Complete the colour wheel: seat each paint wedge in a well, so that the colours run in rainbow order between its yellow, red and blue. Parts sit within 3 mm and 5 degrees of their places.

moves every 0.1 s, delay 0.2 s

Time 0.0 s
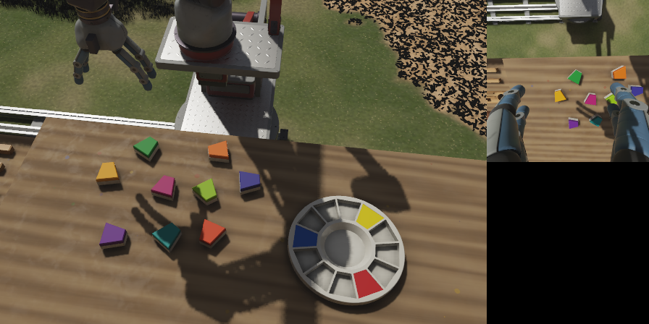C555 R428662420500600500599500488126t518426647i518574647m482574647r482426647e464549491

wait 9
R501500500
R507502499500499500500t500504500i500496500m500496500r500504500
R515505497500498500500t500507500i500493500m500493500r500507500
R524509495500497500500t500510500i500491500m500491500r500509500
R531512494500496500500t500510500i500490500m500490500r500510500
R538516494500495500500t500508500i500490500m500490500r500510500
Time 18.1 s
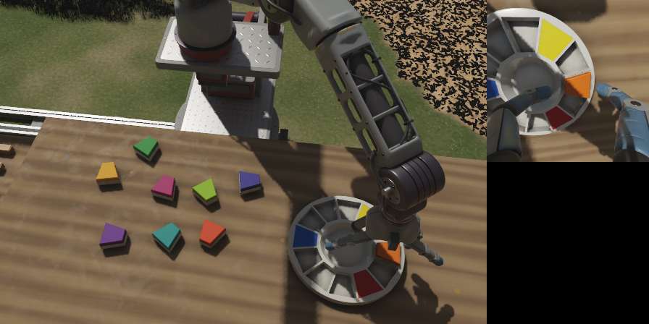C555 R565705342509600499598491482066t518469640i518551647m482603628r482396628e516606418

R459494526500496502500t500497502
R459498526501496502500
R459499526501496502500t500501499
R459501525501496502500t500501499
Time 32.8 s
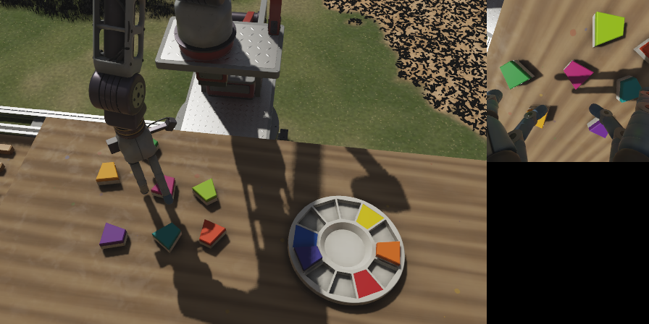C555 R438703387501600500542500409126t518402631i518604628m482543647r482457647e454566443

R465507516500516500500
R471508514500514501500
R479510510500509501500
R487510506500506500500
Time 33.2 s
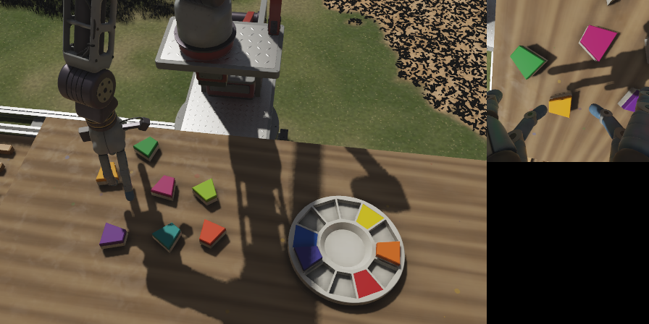C555 R423706393501600500520499402126t518402631i518604628m482543647r482457647e446567445

R494507502
hold
hold
hold
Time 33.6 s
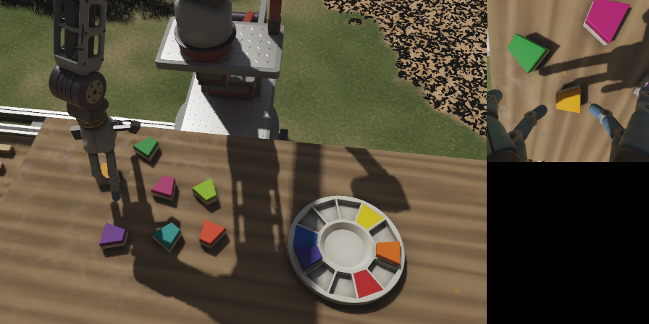C555 R418709396501600499512499401126t518402631i518604628m482543647r482457647e442569444

R500502500
R500504500
R500508500
R501509500
R501510500
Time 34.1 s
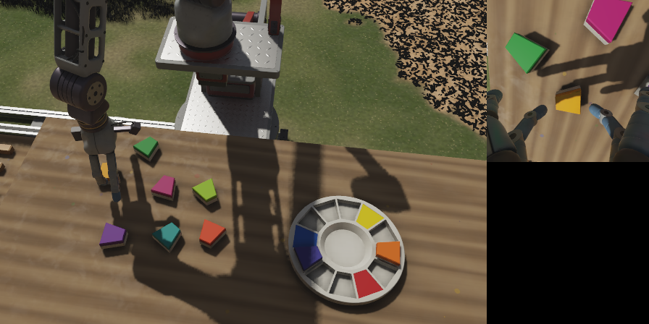C555 R418710396500600500512500401126t518402631i518604628m482543647r482457647e441569444

R500509500
R500508500
R500506500
R500503500
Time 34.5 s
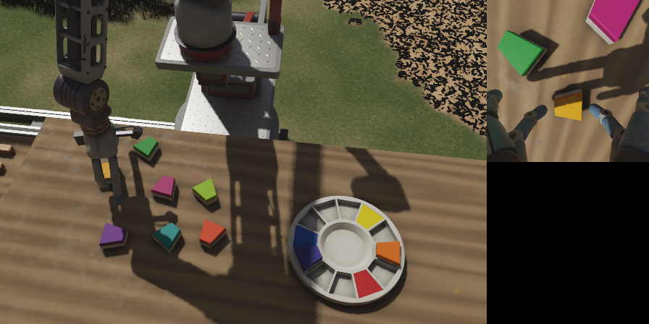C555 R419714396500600500512500401126t518402631i518604628m482543647r482457647e440571441

hold
hold
Rm500488500r500512500
hold
Rm500488500r500512500
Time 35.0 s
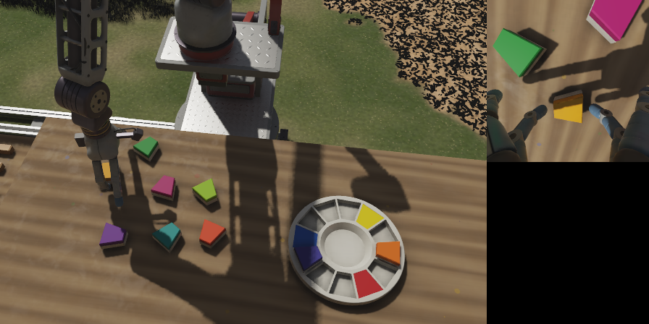C555 R419715396500600499512499401126t518402631i518604628m482543647r482457647e440572440

Rm500490500r500510500
hold
Rm500489499r500510499
Rm500487498r500512498
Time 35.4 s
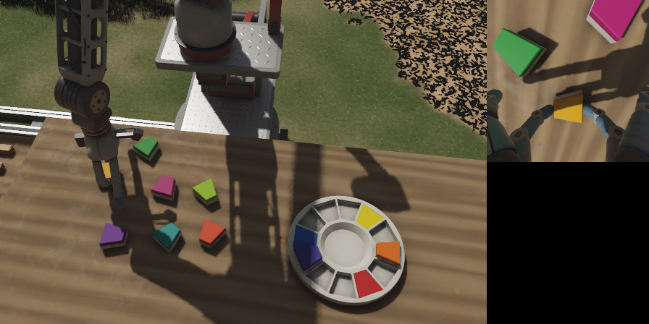C555 R419715396500600499512499401126t518402631i518604628m482531647r482470647e440572440

Rm500486497r500513497
Rm500485497r500514497
Rr500515496
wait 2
R500493500
R503485499
R511477497500497500500
R521475495501493500500
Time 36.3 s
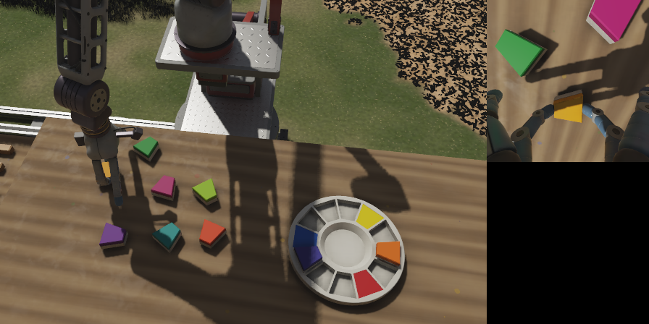C555 R419713396500600500512500401126t518402631i518604628m482529648r482471647e440571441

R533477492500488500500
R541482490500486500500
R546488488500484500500
R547492488500484500500
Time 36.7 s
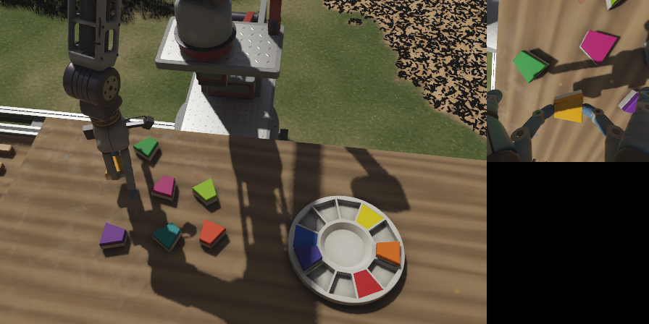C555 R429704393500600500524500403126t518402631i518604628m482530648r482471647e447566446

R548494488500484500500
R548494488500484499500
R548495488500484499500
R548496489500484499500
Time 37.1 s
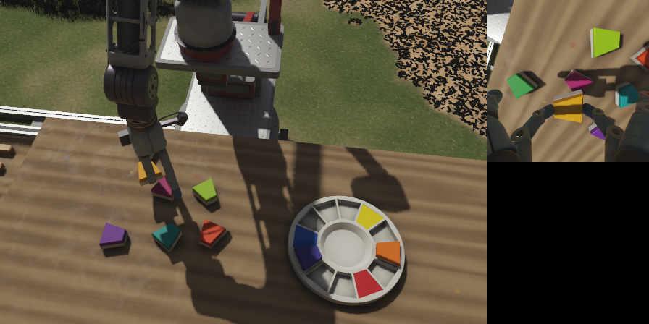C555 R448701388499600500545500411126t518402631i518604628m482530648r482471647e458564446

R548497489500483500500
R548498489500483500500
R549498488500484499500
R548499488500484499500
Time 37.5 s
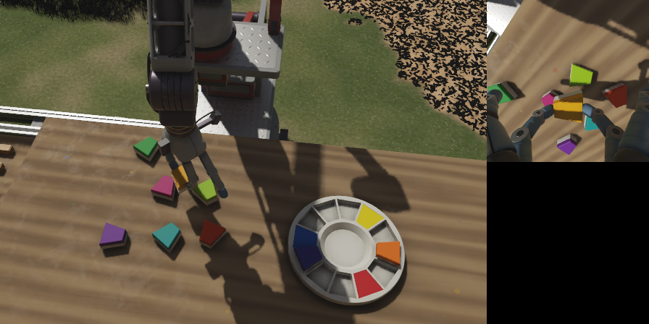C555 R468699383499600500565500424126t518402631i518604628m482529648r482471647e467564445

R548499488500484499500
R548499489500484500500
R548500489500484500500
R548500489500483499500
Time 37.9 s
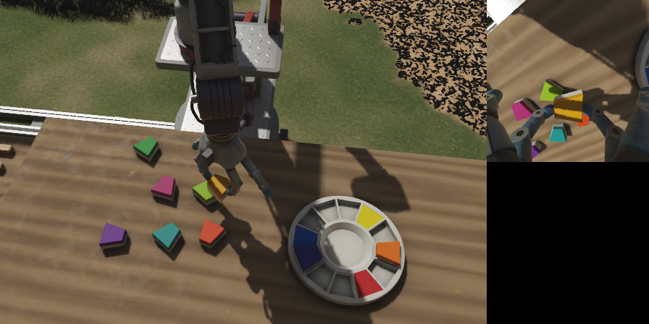C555 R488699379500600500580500441126t518402631i518604628m482529648r482471647e477566442

R548500488500483499500
R548500488500484499500
R549501488500484500500
R548501488500484500500
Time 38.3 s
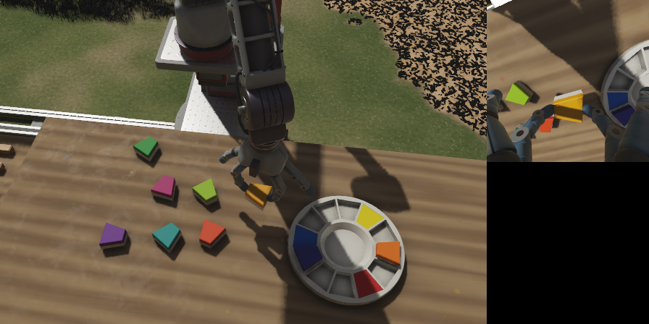C555 R508699374500600500592500461126t518402631i518604628m482530648r482471647e486570439

R549502488500484499500
R549501489499484499500
R549502489499484499500
R548502489500484500500
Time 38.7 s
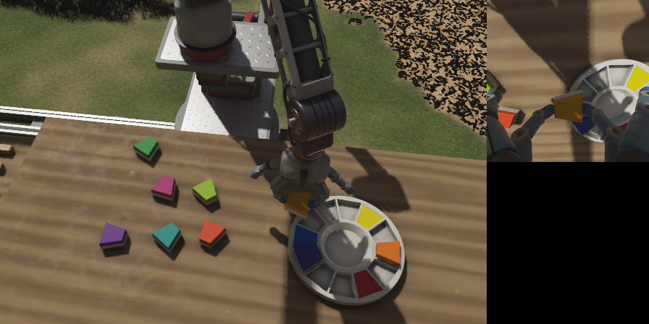C555 R528699369500600501599500483126t518402631i518604628m482530648r482471647e497575435

R547503488500484500500
R548504489500483499500
R547505489500483499500
R546506489500484500500
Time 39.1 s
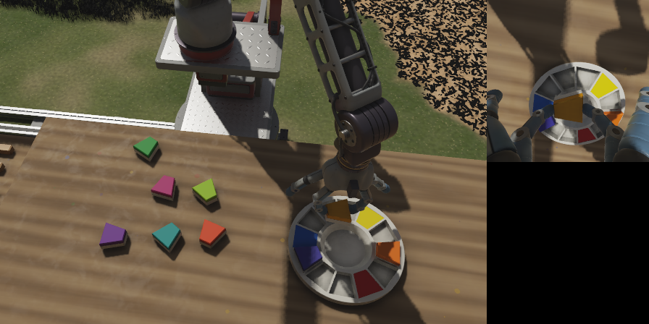C555 R548700364500600500600500507126t518402631i518604628m482530648r482471647e507583432

R541508490499487500500
R534510492499489499500
R522513494500492499500
R512513497
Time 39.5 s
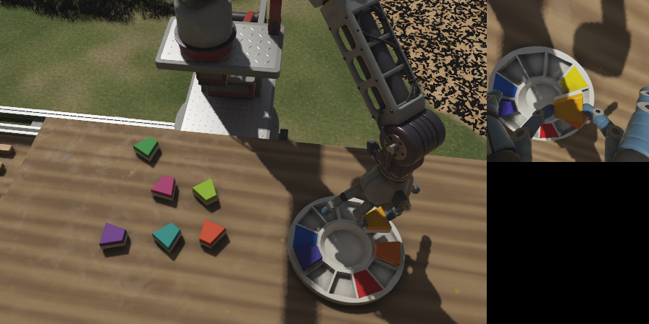C555 R566703360499600500596500528126t518402631i518604628m482530648r482471647e518594428

R504510499500499500500
hold
hold
hold
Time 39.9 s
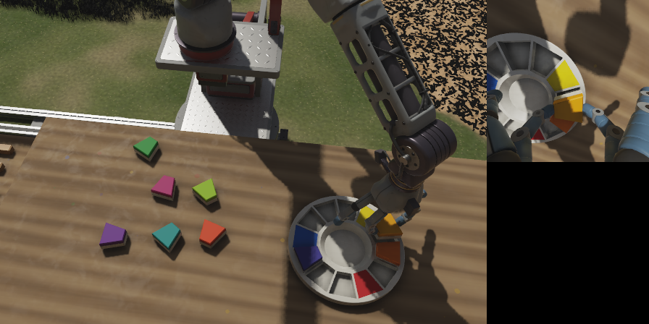C555 R570707359500600500594500533126t518402631i518604628m482530648r482471647e522600426

R500500500
R500502500500501500500
R500503500
R500504500
R500504500
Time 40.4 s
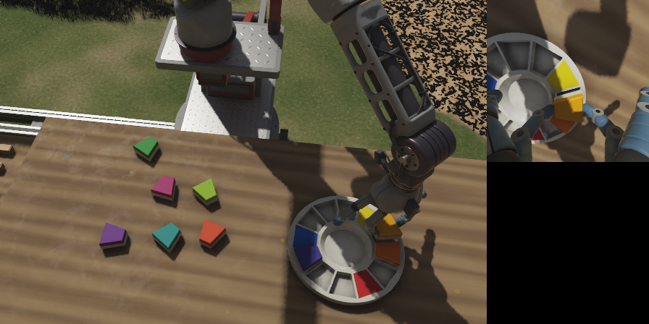C555 R570708359500600500595500532126t518402631i518604628m482530648r482471647e522600426

R500505500
R500506500
R500506500
R500505500
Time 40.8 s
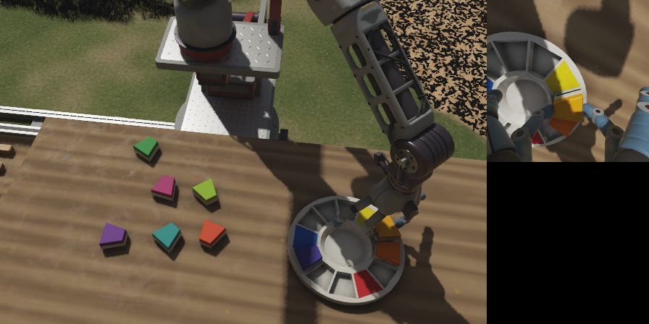C555 R570710359500600500595500532126t518402631i518604628m482530648r482471647e522601426

R500504500
R500504500
hold
R500501500
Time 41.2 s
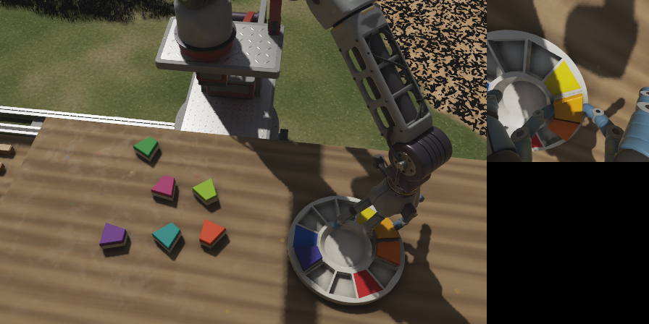C555 R570712359500600500595500532126t518402631i518604628m482530648r482471647e522602425

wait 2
Rm500513500r500487500
Rm500515501r500485501
Rm500516501r500485501
Rm500510499r500489499
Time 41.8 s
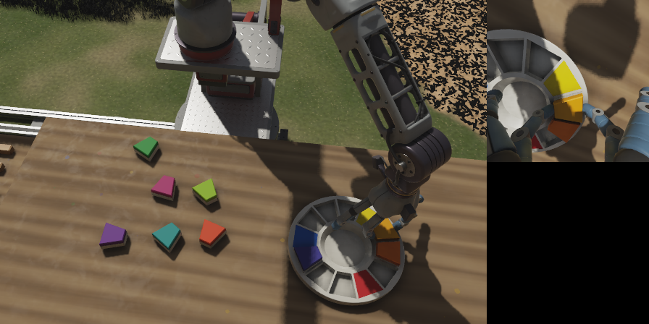C555 R570712359500600500595500532126t518402631i518604628m482531648r482470647e523602425

Rm500502498r500497499
Rm500498498r500501499
Rm500497499r500503499
hold
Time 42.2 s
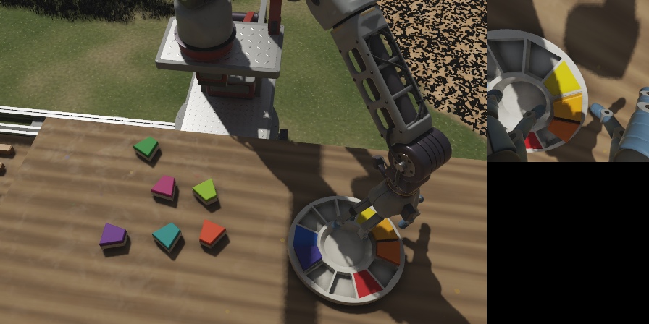C555 R570712359500600500595500532126t518402631i518604628m482544647r482455647e523602425

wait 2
R499492500
R497484501
R488477505500499500500
R478477510500497500500
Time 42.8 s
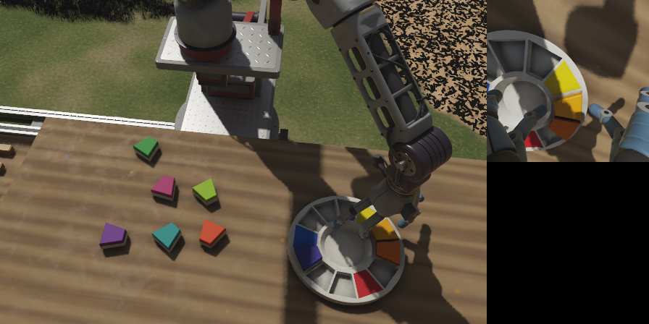C555 R570710359500600500595500532126t518402631i518604628m482543647r482457646e522602425

R465481515500496500500
R458487517500495500500
R455492519500494500500
R455494519500494500500
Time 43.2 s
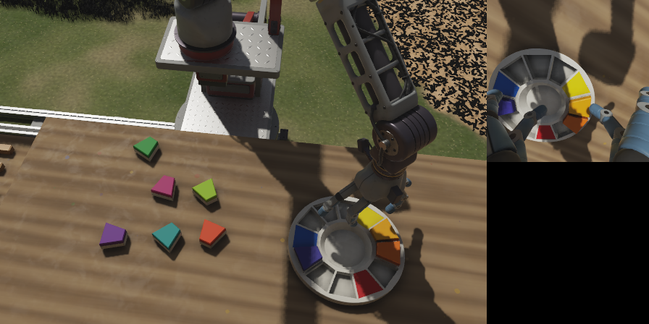C555 R559702363500600500593500536126t518402631i518604628m482543647r482457646e516591430

R454496519500494500500
R453497518501495500500
R454499519501495501500
R454499519500494501500
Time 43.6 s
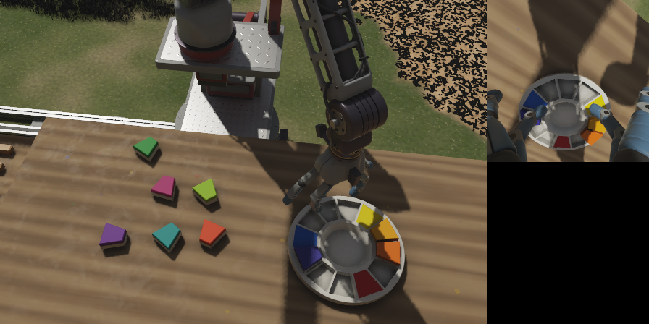C555 R541700371501600500590499544126t518402631i518604628m482543647r482457646e506579435

R453500520500494501500
R453500520500494500500
R454501520500494500500
R454500520500494501500
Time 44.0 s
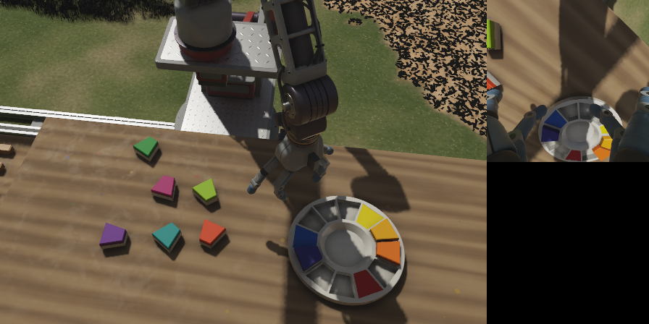C555 R521700379500600500586500551126t518402631i518604628m482543647r482457646e496571440

R454501520501495501500
R454501520501495501500
R453502519500494500500
R453502519500494500500
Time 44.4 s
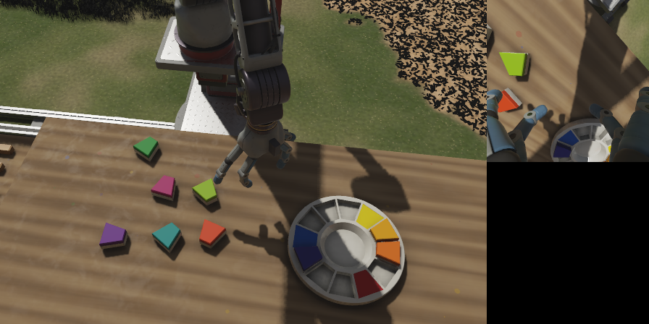C555 R503700388500600500582500558126t518402631i518604628m482543647r482457646e486565445

R453502520500494501500
R454503520500494501500
R454503520500494501500
R453503519501495500500
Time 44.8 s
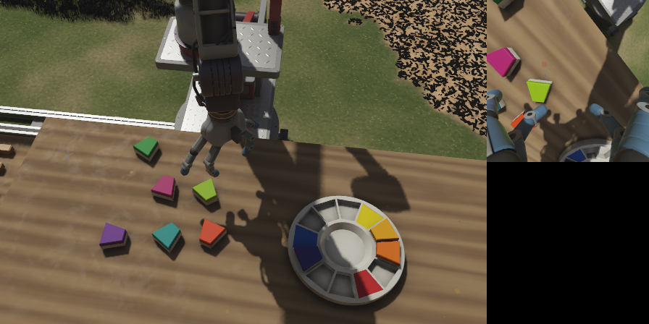C555 R483701396500600500576500565126t518402631i518604628m482543647r482457646e476562450

R454503518500495501500
R454504518500494501500
R454505519500494501500
R454506520500495500500
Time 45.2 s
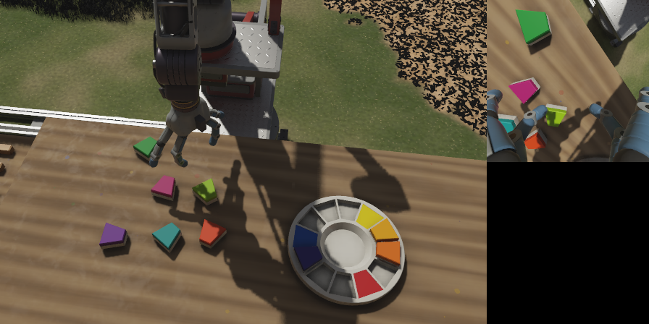C555 R464702403500600500571500570126t518402631i518604628m482543647r482457646e467559453

R454506520500495501500
R455506519500494501500
R460506517501495501500
R467508515501496501500
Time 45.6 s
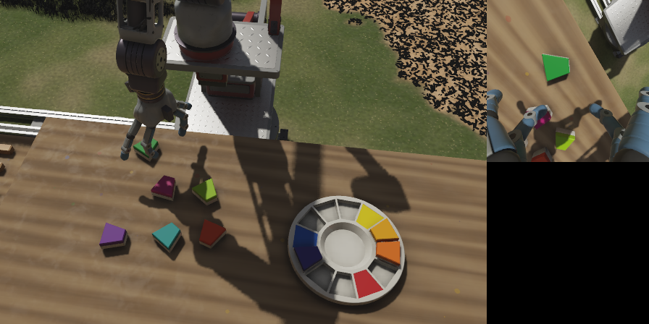C555 R445705412500600500565500576126t518402631i518604628m482543647r482457646e458559456

R477510510500497501500
R486510506
R493506502
hold
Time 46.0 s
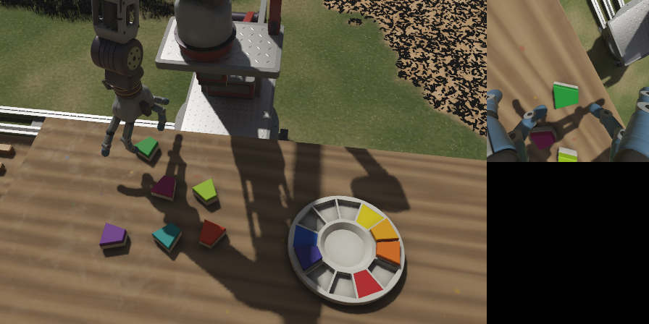C555 R433708417500600500561500579126t518402631i518604628m482543647r482457646e450560456

hold
hold
R500502500
R500504500500499500500
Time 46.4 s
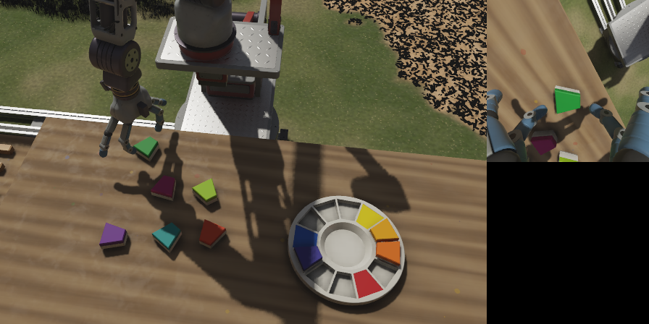C555 R432709417500600500561500580126t518402631i518604628m482543647r482457646e448561455

R500506500
R499507500
R500508500
R500509500
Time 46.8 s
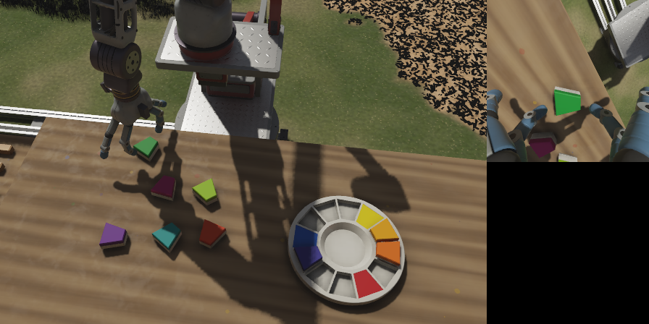C555 R432711417500600500560500580126t518402631i518604628m482543647r482457646e448562453

R500509500
R500508500
R500505500
R500504500
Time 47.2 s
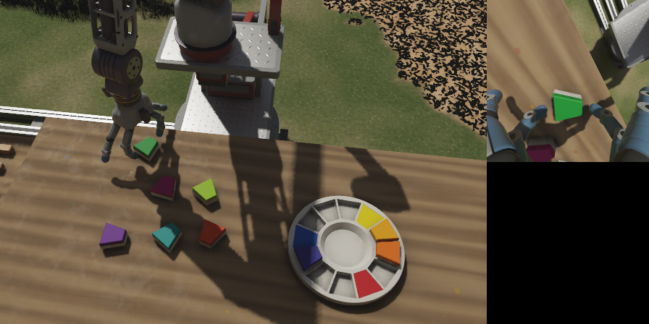C555 R432714417500600500560500580126t518402631i518604628m482543647r482457646e446564450

hold
hold
hold
Rm500491500r500510500
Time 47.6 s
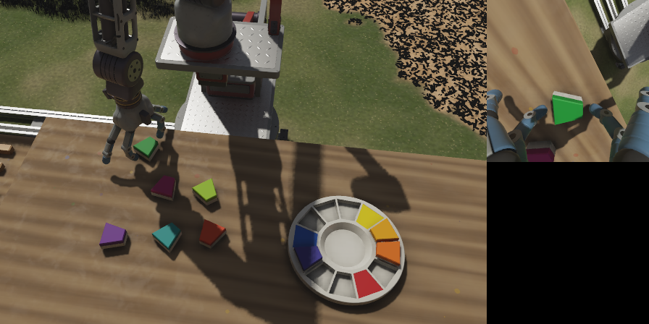C555 R432716417500600500560500580126t518402631i518604628m482543647r482457646e446565448

Rm500488500r500511500
Rm500488500r500511500
Rm500489500r500510500
Rm500492500r500508500
Rm500491499r500509500
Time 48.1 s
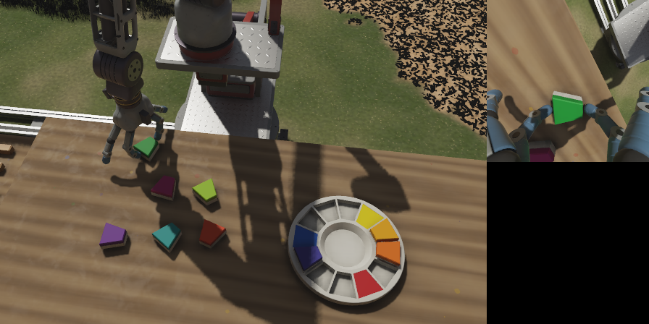C555 R432716417500600500560500580126t518402631i518604628m482533647r482467646e446565449

Rm500488498r500510500
Rm500487497r500511499
Rm500486497r500513498
Rm500485496r500515496
hold
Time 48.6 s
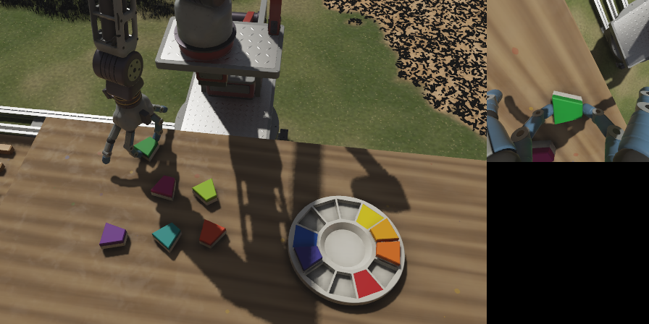C555 R432716417500600500560500580126t518402631i518604628m482529647r482470648e446565449

hold
R501493500
R502485499500501500500
R509477496500505500500
